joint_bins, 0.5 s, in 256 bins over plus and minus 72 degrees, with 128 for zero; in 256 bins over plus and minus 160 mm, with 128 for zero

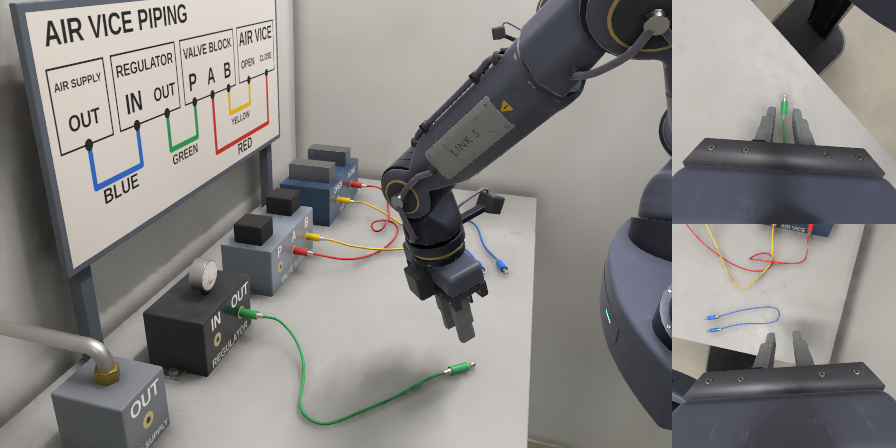R joints 15 -3 -18 114 1 43 -55, 374 -393 219, 37 12 -92, 30 -95 0, 24. L joints 19 35 22 112 -25 52 -117, 370 171 78, -24 -22 -95, -66 75 0, 24. Torso joints 539. Base. Camera 315 859 515, 28 -87 -40, -95 -31 1

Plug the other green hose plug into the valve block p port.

128 128 128 128 128 128 128 56 128 131 126 128 126 125 128 55 128 128 128 128
